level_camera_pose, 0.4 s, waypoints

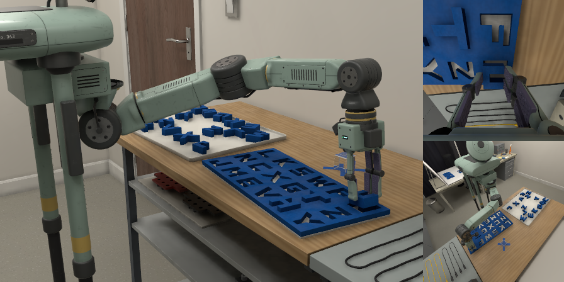R 316 461 1094, 6 99 -12, 91 0 42, 40. Base. Camera 517, -1 30 95, 100 2 0
R579615523506599488591500542040 B500500500

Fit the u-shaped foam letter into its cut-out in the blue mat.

R579617524506599488591500542039
